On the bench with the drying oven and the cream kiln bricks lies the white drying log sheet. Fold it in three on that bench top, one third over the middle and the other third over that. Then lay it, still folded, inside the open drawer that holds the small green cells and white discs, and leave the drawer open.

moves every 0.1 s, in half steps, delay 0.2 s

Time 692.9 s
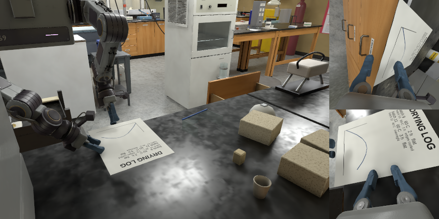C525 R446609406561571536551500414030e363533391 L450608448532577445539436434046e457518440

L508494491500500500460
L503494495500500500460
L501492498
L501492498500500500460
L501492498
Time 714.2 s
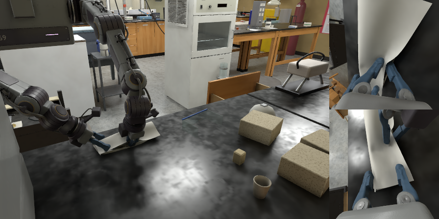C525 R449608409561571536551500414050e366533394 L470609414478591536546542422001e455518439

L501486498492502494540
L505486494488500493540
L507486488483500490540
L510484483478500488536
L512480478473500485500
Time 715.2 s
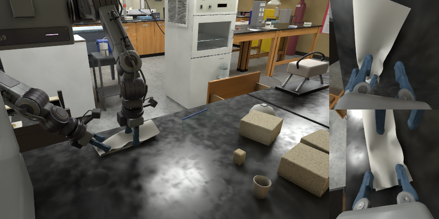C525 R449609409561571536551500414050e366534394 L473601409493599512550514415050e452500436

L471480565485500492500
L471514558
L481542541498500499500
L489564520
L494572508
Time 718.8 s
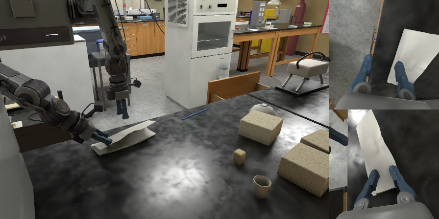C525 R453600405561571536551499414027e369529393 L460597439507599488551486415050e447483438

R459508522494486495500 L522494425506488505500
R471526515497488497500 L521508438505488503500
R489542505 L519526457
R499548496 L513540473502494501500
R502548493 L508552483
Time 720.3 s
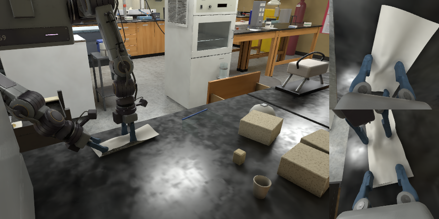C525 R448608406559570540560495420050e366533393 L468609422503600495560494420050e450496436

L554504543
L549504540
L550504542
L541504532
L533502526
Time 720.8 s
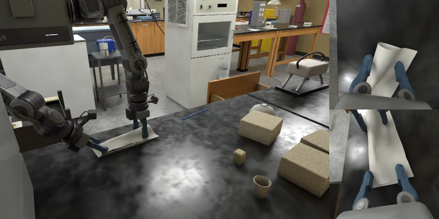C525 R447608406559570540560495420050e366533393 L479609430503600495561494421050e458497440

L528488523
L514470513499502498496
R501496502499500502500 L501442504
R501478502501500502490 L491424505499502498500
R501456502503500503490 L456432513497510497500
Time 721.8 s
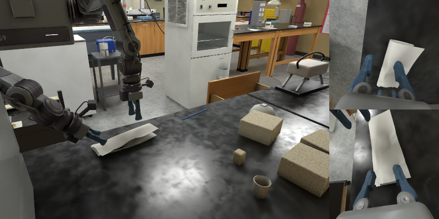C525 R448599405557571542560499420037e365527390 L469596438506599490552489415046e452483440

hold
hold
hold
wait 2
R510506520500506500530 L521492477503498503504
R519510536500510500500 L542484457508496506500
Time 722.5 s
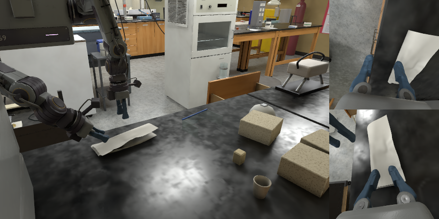C525 R451597404557571542560500420020e368526392 L459597441507599489551487415046e446483437

R524518545 L559480439512494507500
R524524539500506500500 L563488436515492508500
R515534525 L557502438512492507500
R509540510 L546518445510494507500
R502542501500500500500 L531534462
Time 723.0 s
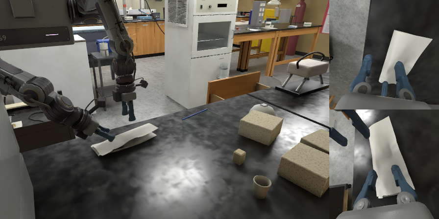C525 R454600410558571540556500417037e370528395 L467595432503600495554494416050e448482439

R499540498 L517546479
R500532500 L505554490
R502522499 L503556495
R500514500 L501550496
L501540498
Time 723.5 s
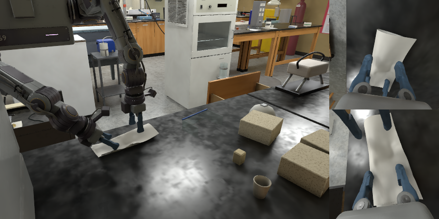C525 R456608412559571540556500417050e374535403 L474603424500600500556500417050e453493437

L500524500
hold
hold
hold
hold
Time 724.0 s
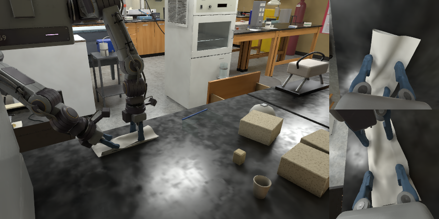C525 R456609411559570540556500417050e374535403 L474609424500600499556499417050e454498437

L500500500
L500486500502500499500
L500470500
L501452504
L501444512502500499490
L506448529502500499463
L508460543
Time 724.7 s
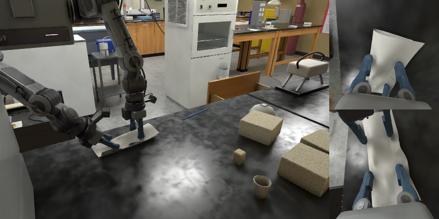C525 R456609411559570540556500417050e374535403 L475604424500600500556500417050e452492438

L510478555
L507494554
L506510544
L503522530
L502532514
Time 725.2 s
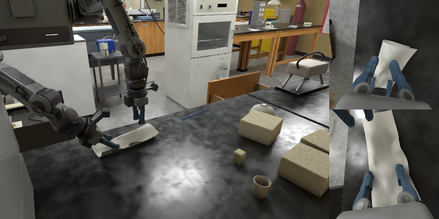C525 R456609411559570540556500417050e374535403 L476598433501600500556500417016e454486440

L504536501
L506538492
L508536485
L510532483
L508528485
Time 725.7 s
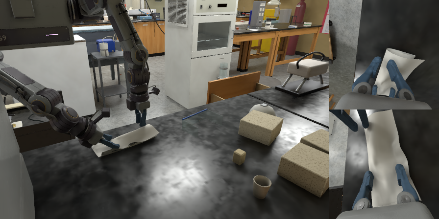C525 R456609411559570540556500417050e374535403 L477605435500600501556500417013e456493439

L505520490
hold
hold
hold
L501490498498500501500
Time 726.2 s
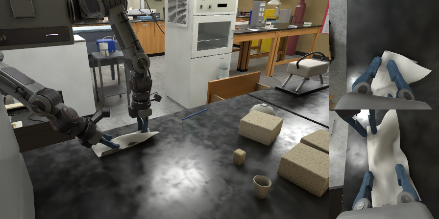C525 R456609411559570540556500417050e374535403 L479609433500600501556501417013e457497439

L503482497496500501500
L510482491496502501500
L513490486498506501500
L513504486
L506514492
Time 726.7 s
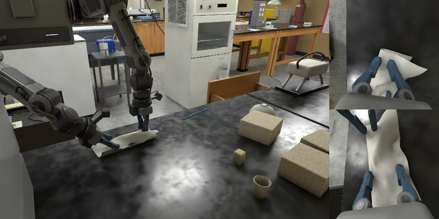C525 R456609411559570540556500417050e374535403 L480607431500600499555499417013e457495440

L501520498
L500518500
L500512500
L499510502
hold
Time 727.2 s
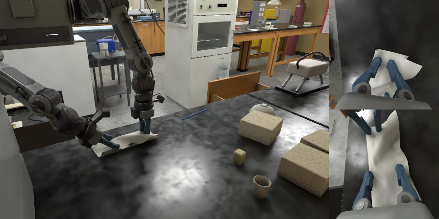C525 R456609411559570540556500417050e374535403 L481609430500600499554499416013e458498439

hold
hold
R496506501 L499492502
R496500501499500502500 L499478502502500499500
R494486500 L497458503
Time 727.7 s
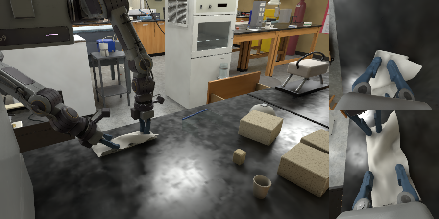C525 R456608411559570540556500417050e374535403 L481609430500600499554499416013e458498439

R493470498499500502490 L492446507500502500533
R491452490498500501490 L461442524493504496500
R489444482500500500490 L425448543488508493500e461428501
R484456465500500500476 L391466555483506490500
R484474451 L382486553485504490500
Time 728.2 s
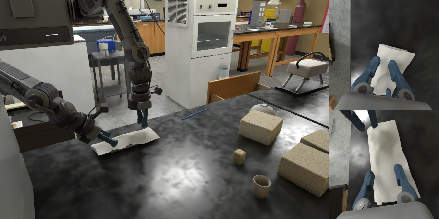C525 R455603411558571539556500417041e372531398 L477600433502600497553497415022e455490440

R488490458 L413498538488502493500
L452502520
hold
L496500501500500500500
hold
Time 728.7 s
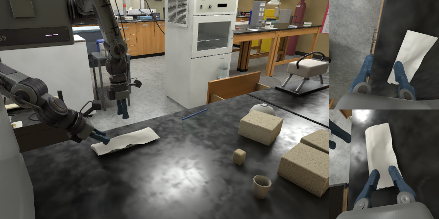C525 R452599403558571539556500417020e369527392 L459597441507599488550486415046e446483438

L500500500
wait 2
R504530493502502499500
R508556485
R507564488
R503548495
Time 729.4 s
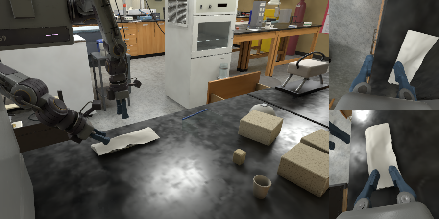C525 R452601402558571539555500417020e370530396 L459597441507599488550486415046e446483438

R495528512499502498500
R486514529 L496502501498500499500
R476504547500504500500 L475514514488500493500
R468504561 L453526530475498484500e499544482
R462504571501504502500e455504461 L444532537465500479500e510572483
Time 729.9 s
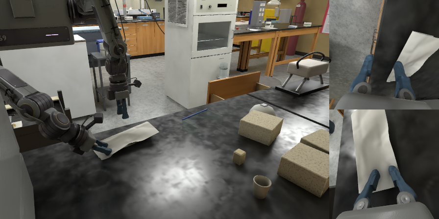C525 R453609403559570539555500416020e371535400 L459597441507599488550486415046e446483438

R462504576500504500500e458510470 L455532532460500476500e509590481
R463502575500504500500e462514478 L471532521460500476500e508604485
R465502573 L481532514458500477500e527614500
R468502563500502500500 L488532510458500477500e563622530
R474502553500502500500 L492528509460500476500e578616548
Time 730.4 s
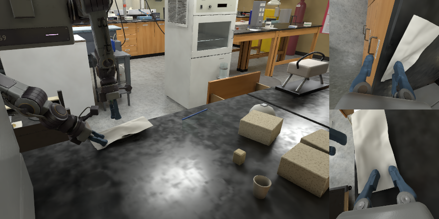C525 R445609418561570537552500414020e361535391 L451604446522590463546457422046e448502434

R481502537 L498518507470500484500e558586543
L504510505484500488500e531548527
Le507520508
hold
L500500500
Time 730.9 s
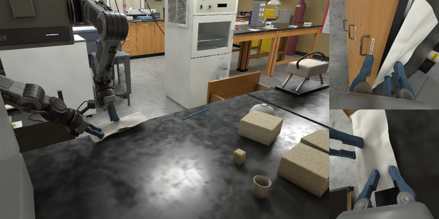C525 R441608427561570536551500414020e359537390 L449608448532577445540437434046e458518440

hold
hold
L502502491
L503502482501500502500
L505500480
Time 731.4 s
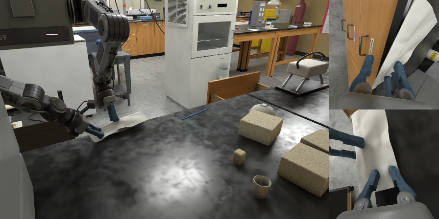C525 R441608427561570536551500414020e359537390 L449609448533576445539436434046e458518441

L506498486501500502460
L504496493500500500460
L503494495500500500460
L501492498500500500460
R500500500 L501490498
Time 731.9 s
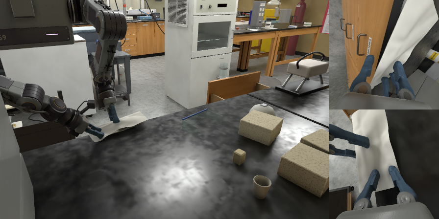C525 R441608427561570536551500414020e359537390 L450608445532577445539436434037e457516439

R498488501499500502500 L501492498
R493470496 L501494498
R467450480 L501494498
R439438463 L501494498
R422430454499500502500 L499492498
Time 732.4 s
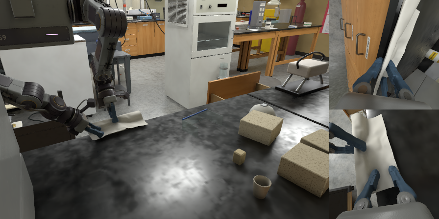C525 R440607427561571536551500414020e359535389 L451607444532577445539436434002e457514439

R422430454498500507500 L501492498
R433438461495500510500 L512484499507500504500
R445448468492500515500e469460478 L527476500515500508500e379444441
R452456472492500517500e474450481 L541468498521500508500e334442436
R454458472490498517500 L551458496521498508500e375450463
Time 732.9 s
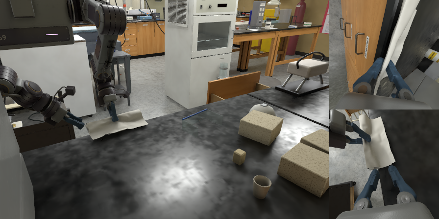C525 R426593418559573534550500414020e345524378 L451605444531577445540437434001e456511438

R447448468489498520500 L563446496524498512500e476440495
R435436463486498525500 L574436505523500514500e565414529
R425426455484500530500 L583432520521502517500e605400553
R422426454484500530500 L585436536517504516500
R444446466488500522500 L587444550512502513500
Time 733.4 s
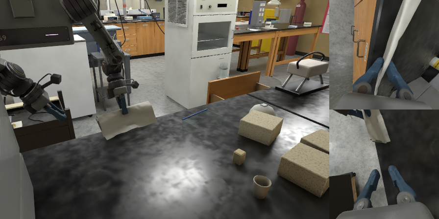C525 R413580411547584527551500414020e338508373 L464595445525588461545453424001e444493434

R470470482494500514500 L588452558509502508500
L592460567
L596466572502500501500
L599468577
L600470579
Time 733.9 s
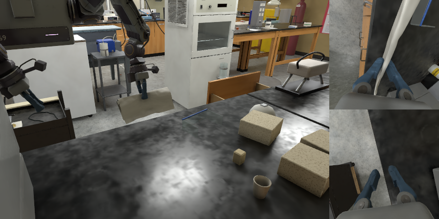C525 R404572406537591522550500414020e335499373 L481584454519593467547462420001e459483445

L600470579
L593472575
L566480554
L534490530
hold
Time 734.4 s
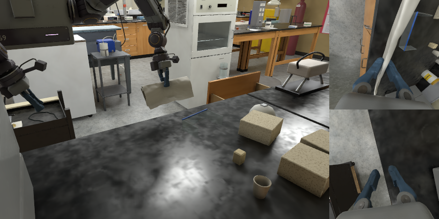C525 R404572406536591522551500414020e335499373 L504577472518593467547463420001e474480463

L502500501
hold
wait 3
B500501500
B499505500
B498512500
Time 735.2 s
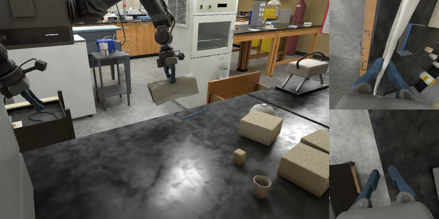C525 R404572406536591522551501414020e335499374 L506576474519593468547463420001e475481464

B497519499
B497526499
B496532499
B494538499
B493544499
